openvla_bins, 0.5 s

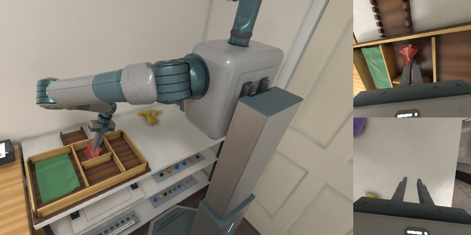R 45 -61 1437, -8 94 33, 32 34 -88, 34. L -454 167 1090, -38 86 34, 71 3 71, 5. Base. Camera 855, 12 -82 -56

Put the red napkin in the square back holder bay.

128 128 128 128 128 128 67 131 142 143 139 137 116 0 128 128 128
